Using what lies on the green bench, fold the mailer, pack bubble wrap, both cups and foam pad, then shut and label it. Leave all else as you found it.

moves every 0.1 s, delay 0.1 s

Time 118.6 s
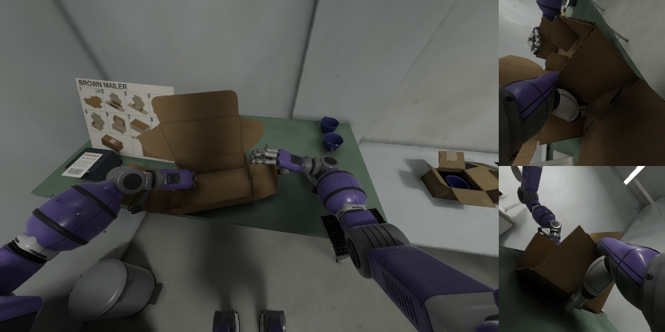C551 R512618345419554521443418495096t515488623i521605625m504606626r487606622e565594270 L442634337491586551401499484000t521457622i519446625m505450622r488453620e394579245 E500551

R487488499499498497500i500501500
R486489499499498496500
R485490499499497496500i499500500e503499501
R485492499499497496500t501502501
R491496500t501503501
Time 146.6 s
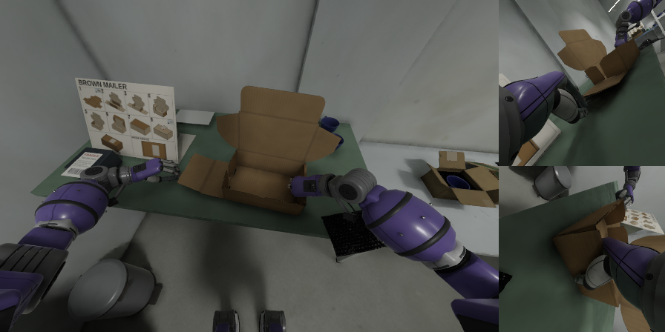C551 R547632329517583554401514509002t517538624i519557625m504554624r487551621e603584243 L430630342554579528429561464000t515459623i521444625m504444625r488443622e404584258 E500551

Lt501490497i500506498m500503499
L500500500t500504501i500499500m500499500
Li500497501
hold
L501500500
hold
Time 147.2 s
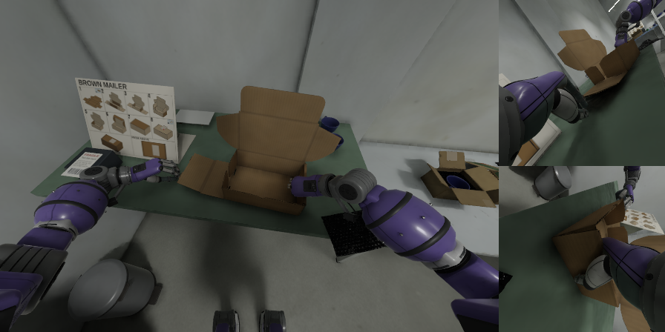C551 R547632329517583554401514509002t517538624i519557625m504554624r487551621e603584243 L430630342554579528429561464004t515462624i521443625m504443625r488443622e404584257 E500551

L501501501500501500500i500501500
R501507500501500498500 L506506508499505501500
R501507500501500496500 L512512517498511503500i501500500
L517509517499511503500i500499500
R501507500502499498500 L521502512499507502500t500501500m500499500r500499500
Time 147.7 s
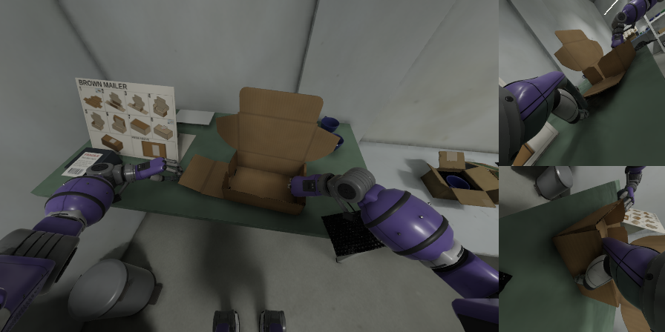C551 R547632329519583553402517509002t517538624i519557625m504554624r487551620e603585244 L432633345555581523426559469004t515463624i521445625m504443625r488443622e409581267 E500551

L521495506500504499500t500504500i500490501m500496500r500496500
R498507500 L520488503501503496500t500502500i501487503m500499500r500499500
L520484502501503494500t500505500i501477505m500495501r500495500
L520485502502503494500t500503500i501475506m500497501
L521487502502502494500t500506500i501473504m500494500r500494500
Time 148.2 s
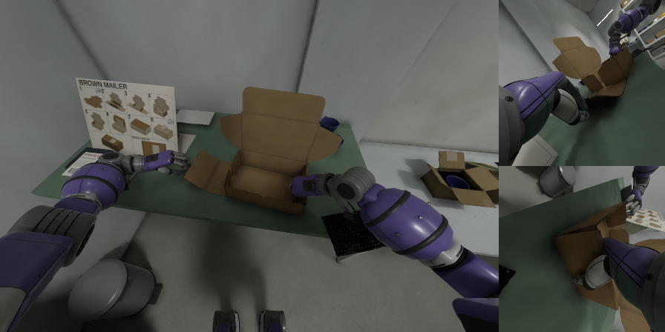C551 R548632330521582553402519510002t518536624i519555624m504552623r488548619e603585244 L441626349561577519427564477012t515468624i521443624m504439625r488439622e413580273 E500551

L516487503501500495500t500507500i501480500m500492500r500492500
L509490501501500497500i500490499
L504496501i500505499
L501499501i499512500m500499500
L500500501i500511500
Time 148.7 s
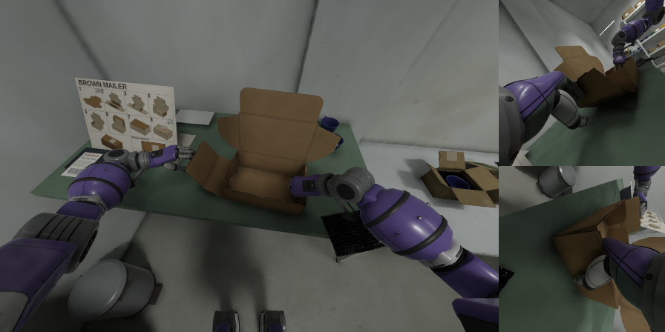C551 R547632329520582554402519509002t517536624i518555625m504553623r488549620e602585244 L447621349566573520430569479033t515475624i521423625m504430625r488430622e413582271 E500551

hold
hold
L506501500505496498500t500504500i500497500m500497500r500497500e498507489
L511502500511493496500t500503500r500498500e499515478
L513502498513491495500t500508500i500491500m500493500r500493500
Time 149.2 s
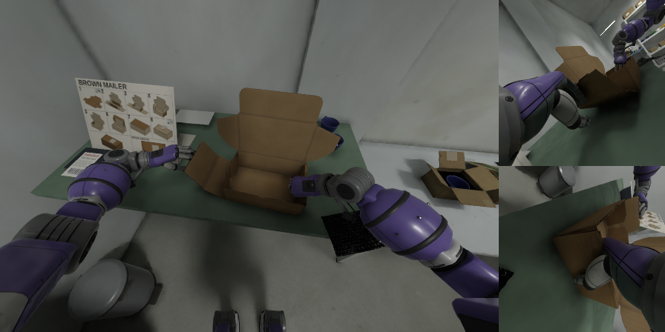C551 R547632330520582554402519509002t517536624i518555625m504553623r488549620e602585244 L449621349566570525432571480033t515477624i521430626m504429625r488428622e413585267 E500551

L514502498513492494500t500502500i500497500m500498500r500498500
L517505499512494492500t500506500i500494500m500493500r500494500
L523509498510496490500t500502500i500499500m500496500r500498500
L527509498506501491500t500507500i500493500m500493500r500493500
L530508498502505494500t500502500i500497500m500499500r500498500
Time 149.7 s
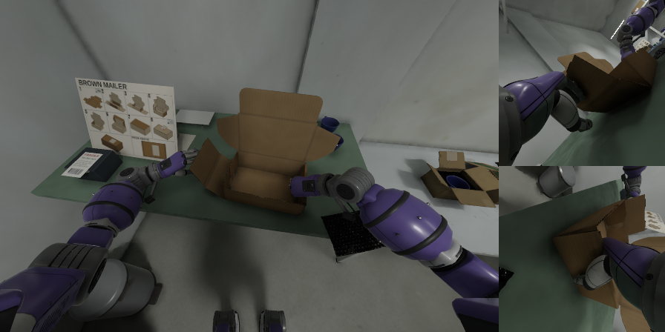C551 R547632330520582554402518509002t517536624i518555625m504553623r488549620e603585244 L457622349570555545443582488046t515483624i521423626m504421626r488422622e418593260 E500551

L529504498500507497500t500506500i500491500m500495500r500494500
L527501497499508500500t500502500i500495500m500499500r500499500
L523494499498512503500t500505500i500492499m500496500r500496500
L519488502497515505500t501503500m500498500
L516486503496516508500t501504500i500493499m500497500r500496500
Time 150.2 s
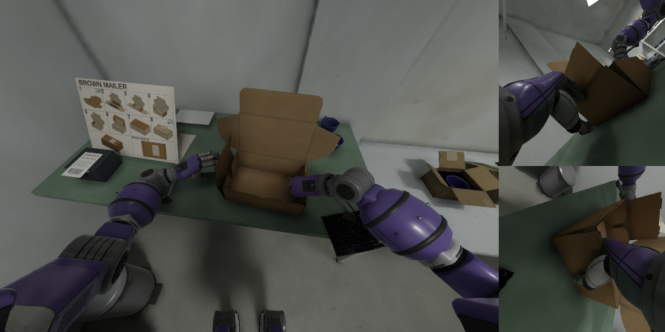C551 R547632330520582554402519509002t517536624i518555625m504553623r488549620e603585244 L472622347578553533445584498060t514490624i521415625m504416626r488416622e426591268 E500551

L516487501497515510500
L516488500498513512500t500502500i501495500m500497500r500498500
L517491499499510512500e496490510
L515496498t500501500i502492501r500499500e496494504
L510502498500502503500i503487501
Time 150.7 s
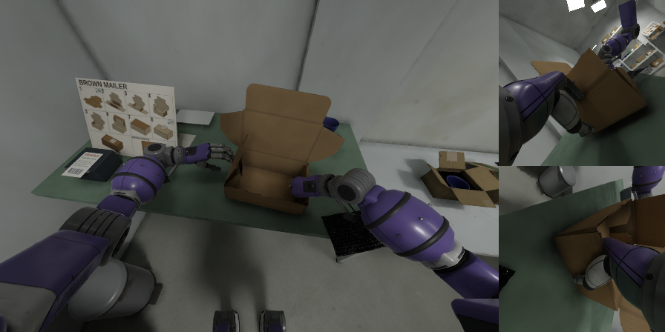C551 R548632330520581555402518508002t518536624i518555624m504552623r488548619e603584243 L478616347573567514432572508062t515493624i519420624m504413625r488413622e424585276 E500551

L509503498i503484501
Li504482500
Li504480500
Li505480499
Li505479498
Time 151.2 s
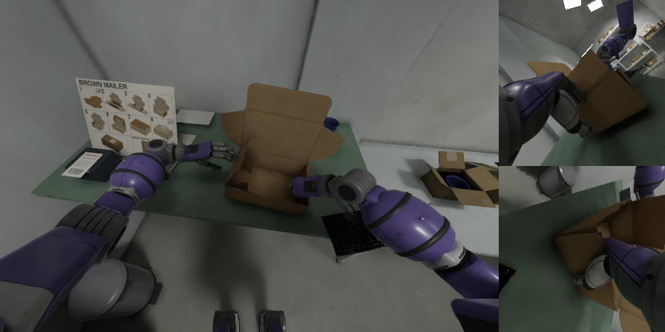C551 R548632330519581555402518508002t518536624i518555624m504552623r488548619e603584243 L479615347573567514431572508063t515494624i519419626m504412626r488412622e424585276 E500551

Li506479498
Li507479498
Li507479497
Li507479497
hold
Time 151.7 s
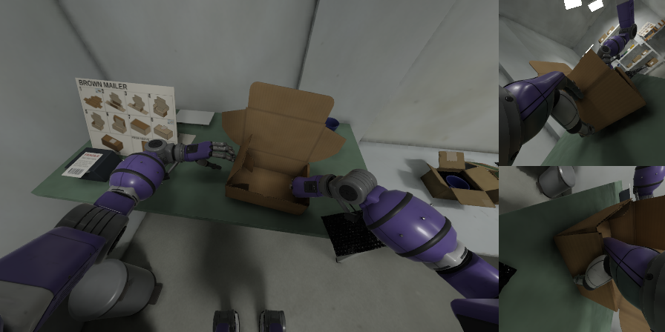C551 R548632330519581556402517508002t518536624i518555624m504552623r488548619e604584243 L479615347573567514432572508065t515494624i520415626m504412626r488412622e424584276 E500551

Li507480497
L509505497
hold
Li507481497
Li508481497
hold
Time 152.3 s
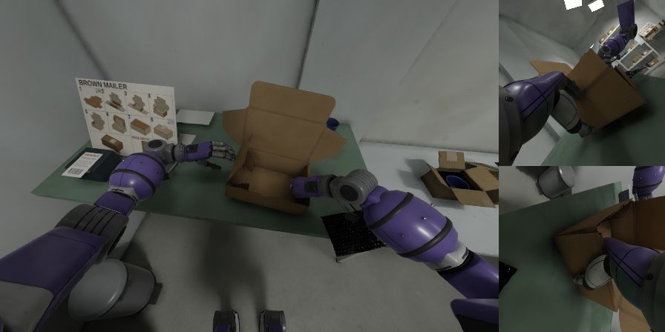C551 R548632330518581556402517507002t518536624i518555624m504552623r488548619e604584243 L478615347573567514432573508067t515494624i520412625m504412626r488412622e424585276 E500551

Li508482497
hold
Lt500499500i506487499m500501500r500501500
L504504498500500497500t500497500i501499500r500505500
L497503500499498490500t500492500i501503501m500502500r500506500
L495500501498497487500t500494500i500501500r500503500
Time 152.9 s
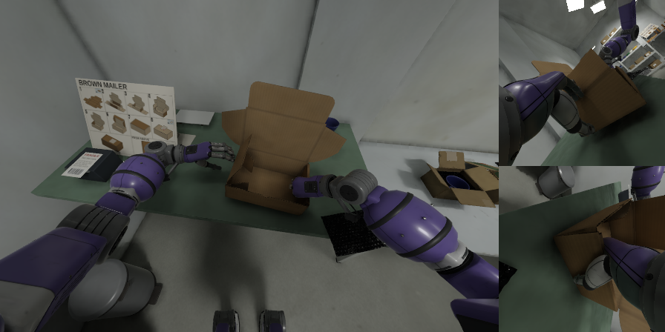C551 R548632330518581556402517507002t518536624i518555624m504552623r488548619e604584243 L478616347576564514435576507063t515492624i521415625m504413626r488415622e424585276 E500551

L498496501498497488500t500499500r500499500
L502495500498498489500t500506500i500495500m500498500r500494500
L503496499499498490500t500507500i500496500m500497500r500494500
L502498499499498493500i500496500
hold
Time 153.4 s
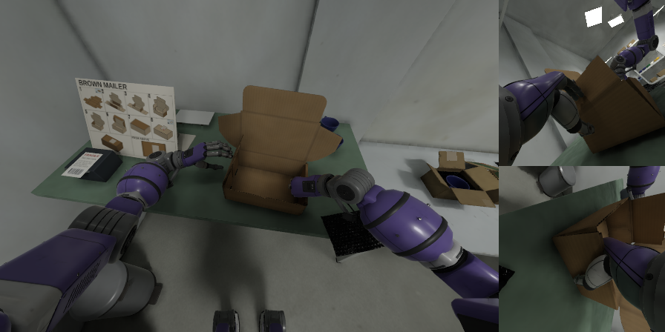C551 R548632330521581555402519509002t518536624i518555624m504552623r488548619e602585243 L478613346587546516453588502067t515494625i521412626m504412626r488411622e429587276 E500551

hold
Lt500501500
Li500498500
L504500501500502503500t500501500
L508500501501504508500t500501500m500499500r500499500
L510500502502505511500
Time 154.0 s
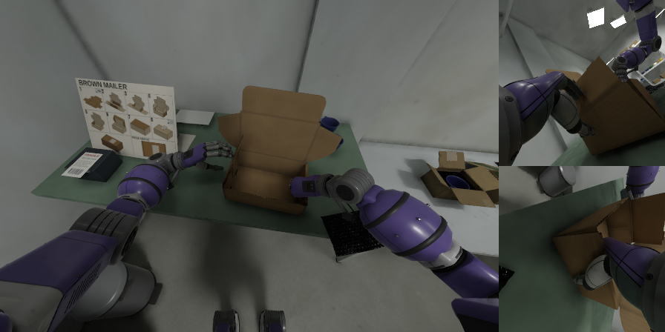C551 R548632330521581555402519509002t518536624i518555624m504552623r488548619e602585243 L479613347586548515451587502070t515495625i521410626m504411626r488411622e429587276 E500551

L510500502501505511500
L511500501501504512500
L511501499502502513500
L511503497503501513500
L512503498503501513500m500501500
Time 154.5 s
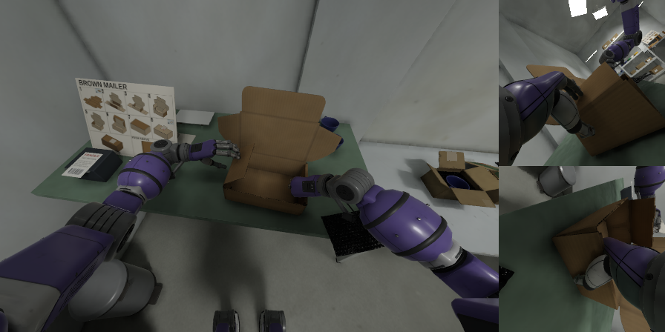C551 R548632330521581555402519509002t518536624i518555624m504552623r488549619e602585243 L484613346574566511433574509071t515496625i521409625m504410625r488410622e426586276 E500551

L511503498503500513500t500497500i500501500
L510503498503499513500t500493500i500504500m500502500r500501500
L509504498504499512500t500487500i500508501m500504500
L509504498504500512500t500501500i501501500m500501500
L510505498505499514500t500504500i501501500m500501500r500503500
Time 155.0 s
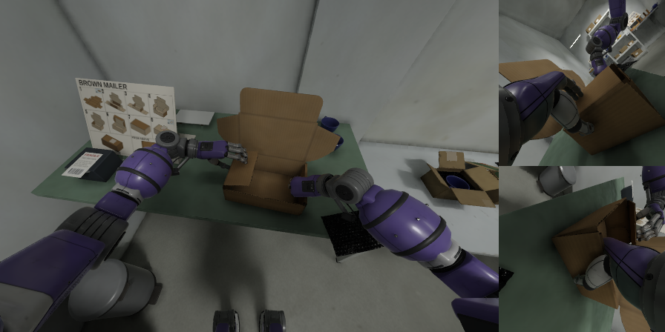C551 R548632330521581555402519510002t518536624i518555624m504552623r488549619e602585244 L488615345559579515420558512061t515489625i520413626m504413626r488411622e423586274 E500551

L511506498506499515500m500501500e491496500
L509508497507498514500t500503500m500501500r500500499
L506508498507498511500t501494500i500502500m500501500r500504500
L505508499508498509500t501491500i500503500m500502500r500505500
L504509499508498509500t501490500
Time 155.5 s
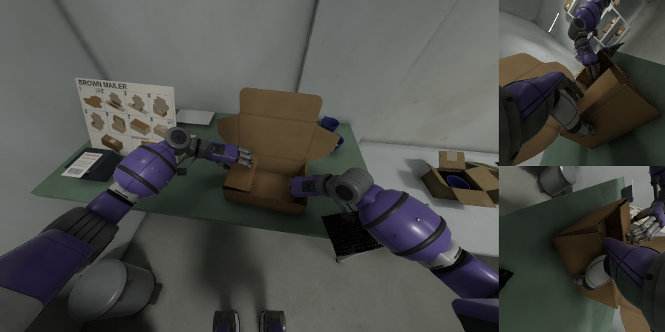C551 R548632330522581554402520510002t518536624i518554624m504552623r488549620e602585244 L492618344538589526408535515066t514495624i521414625m504414626r488413621e419584273 E500551

L504511499509498509500
L502514499509498509500t502492500
L501517499509498509500t503491500i500501500
L500517499509498508500t503488500i500505500m500503500r500503500
L497517499510497506500t503488499i500506499m500504499
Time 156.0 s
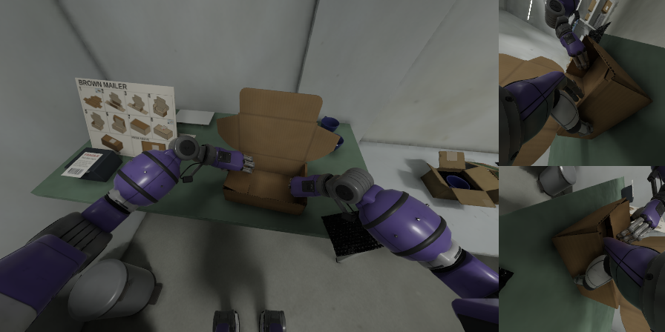C551 R548632330522581554402520510002t518536624i518555624m504552623r488549620e602585244 L491624344520588544402515515059t514490624i521416625m504416626r488418622e417586269 E500551

L492517500511495504500t503487499i500507500m500505499r500504500
L490516500508498504500t503487498i500507499m500505499r500504500
L491512500504504505500t502488499i500508500m500506500r500505500
L494507501502506504500t501491499i500510499m500506500r500505500
L496502501t500491499i500510499m500506500r500505500
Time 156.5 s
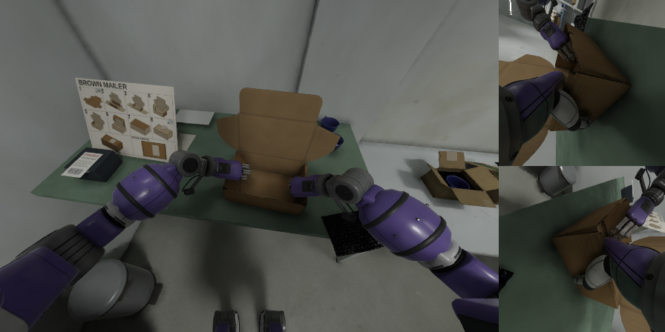C551 R547632330522581554402520510002t518536624i518555624m504552623r488549620e602585243 L487630344513582556401504517034t516474623i521426625m504424625r488425622e414587266 E500551

Lt500490498i500511498m500506499r500505500
L499500501t500490498i500512498m500505499r500505500
L500499501t500488497i500514497m500506499r500504500
L500498501t500487497i500514497m500506499r500503500
Lt500485496i500514496r500503500
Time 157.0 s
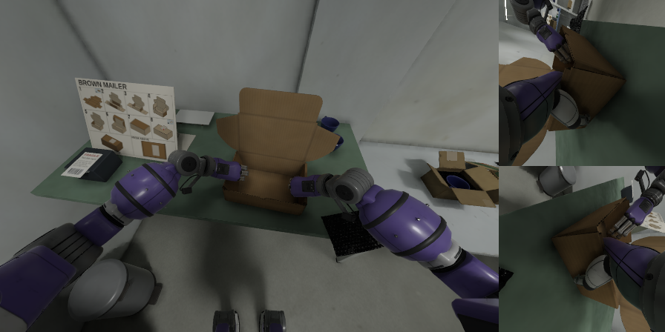C551 R547632330521581555402519509002t518536624i518555624m504552623r488549620e602585243 L487630344513582556402503518025t515471623i521430625m504432624r488432622e414586266 E500551

Lt501483495i500514496m500505499
Lt501482495i499515496m500506499r500502500
L501500501t501482494i499515496m500506498r500502500
Rt504538479i501480491r501497499 Lt501480494i499516496m500507498
Lt502479493i500516495m500507498r500502500
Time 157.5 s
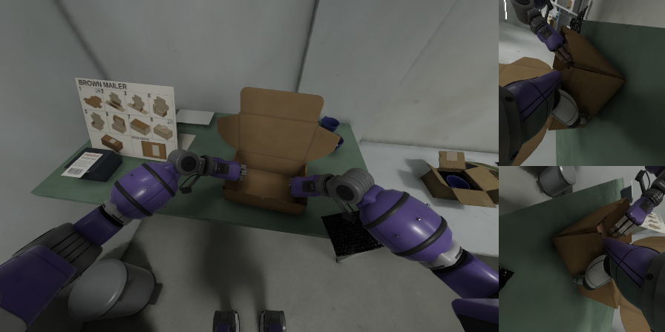C551 R548632330521581555402519509002t518536624i519555624m504552623r488549620e602585243 L486629344513582556402503518020t515469623i521433625m504434624r488435622e414586266 E500551

Lt502477492i500516495m500507498r500502500
Lt502476491i499517494m500508497r500503500
L501503500t502475490i499517494
L500506500t503474490i499517494m501508497r500506498
L499508499t503474490r500506498
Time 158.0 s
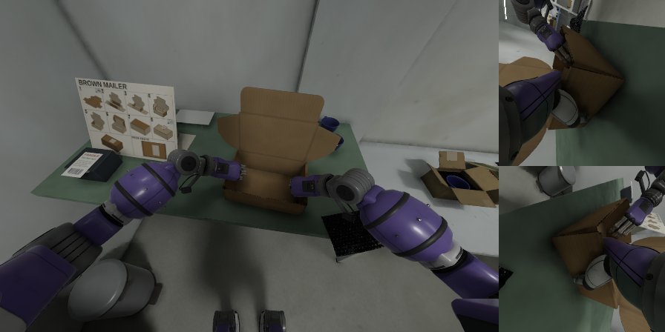C551 R548632330521581555402519509002t518536624i521555625m504552623r488548620e603585243 L486630344512582556402503518016t514467623i521436625m504437624r488437622e414586266 E500551

L500508499t504474489i499517494
L501509499499500500500t504473489m500507497
L501512499t505473488i500515494
L502514499t505472488i500515494
L502516499t506470486i500514494r501503499
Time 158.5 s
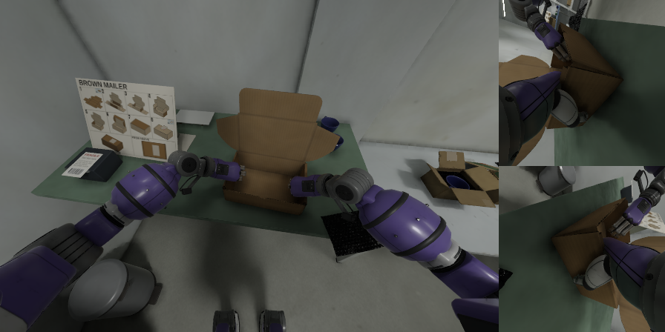C551 R547632330521581555402519510002t518536624i521555625m504552623r488549620e602585244 L486631345511582556401502516010t513465622i520441624m504440623r487440621e414587266 E500551

L502516499
L502515499t507469485m500504498r500501499
L502512499r500502499
L503508499
L503504499r500503499
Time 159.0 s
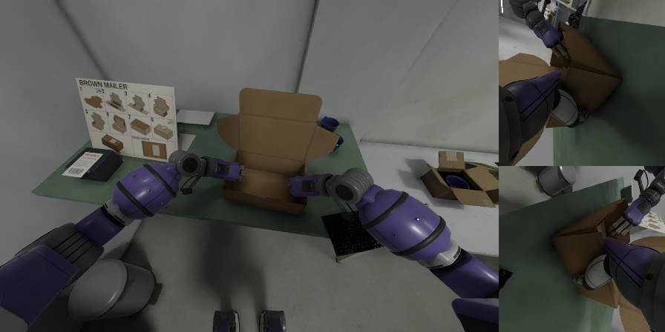C551 R547632330521581555402519510002t518536624i521555625m504552623r488549620e602585244 L485631345509583555401501515006t512463621i521443623m504442623r488441621e414587266 E500551

L503502498
L503500499
L503499499
L503498499
L504498498t506471485i499512494
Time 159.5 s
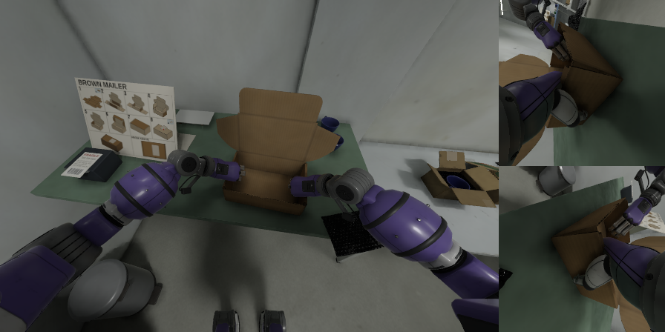C551 R547632330521581555402519510002t518536624i521555625m504552623r488548620e602585243 L485631344510583555401501516006t513463622i521443623m504442623r487441621e414586265 E500551

hold
hold
L502500499
L501502499t504476489i500508496m500502499r501501500
L501505499t504481492i500506498m500501500
L502508499t503484494i500504498m501500500r500501500
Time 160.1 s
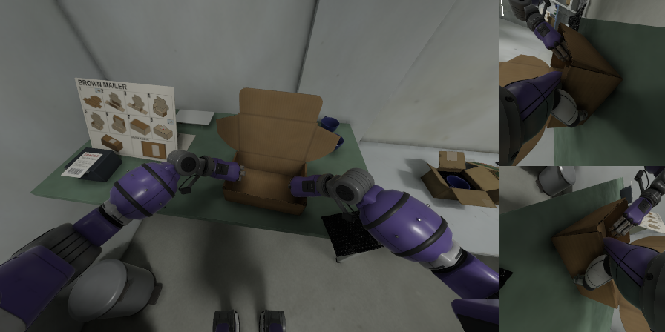C551 R547632330521581555402519510002t518536624i521555625m504552623r488548620e602585243 L485631344511583555401502516006t513463622i521443623m504441623r488441621e413586265 E500551

L501511499t503486495i500503499
Ri499479489r501496498 L501514499t502488496i500502499m500499500
L500516499t504487495r500500499
L499518499t504483494i499504499m500501500
Ri501481491 L499520499t505480492i499506497m500502499r500501500
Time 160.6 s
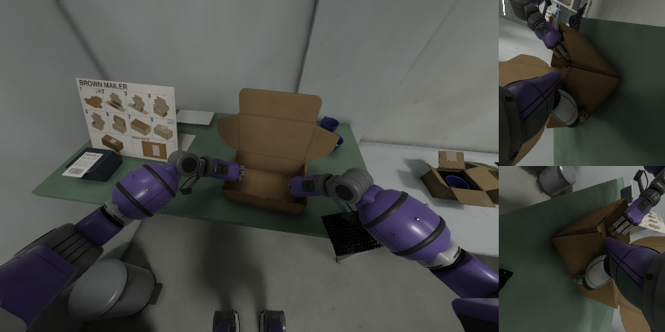C551 R547632330521581555402519510002t518536624i519554624m504552623r489549620e602585244 L485631345511583555401502516008t513464622i521442623m504440623r487441621e414587266 E500551

L499521499501502499500t506476490i500508497m500503499r500502500
L499521499
Rt505538479i503482492 L500522499t506475489i500509497m500504499r500503499
Lt506475490i499508497
L500522499t506477491i499507498m500503500
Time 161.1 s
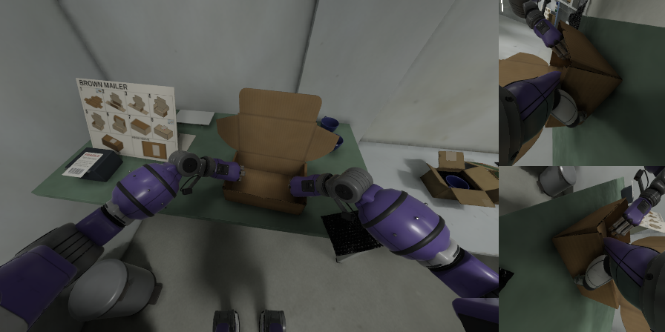C551 R547632330521581554402519509002t517536624i517554624m504552623r489549620e602585245 L485632345509583555401502514004t511463621i521445622m504443622r487442621e414587266 E500551

L500522499t506479492i500506498m500502500
Lt506481494i500505499m500501500r501502500
Lt506484495i500503499m500500499r501501500
Lt506486496i500501499m500499500
Lt506489497i500499500m500498501r500501500
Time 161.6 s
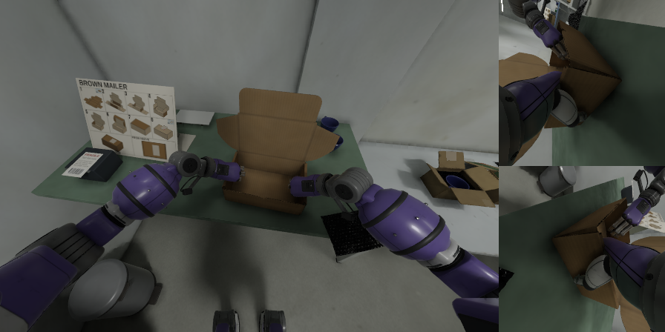C551 R547632330521581554402519509002t517536624i517554624m504552623r489549620e602585245 L485632345509583555401502514005t511464622i520445623m504443623r488442621e414587266 E500551

Lt505490497
R500506500500500502500t504530487i503485494m501496498r500497498 Lt504492498
R500506500501505503500t501511496i501495498m500498499r500499500 L499518499t501497500m500501500r500500499
R500506500502510504500t500499500i499500500m500501500r500501500 L499516499t500500499m500501499r500499500
R500505500502512504500t500499500i498501500 L498514500t500500499m500500499r500498500
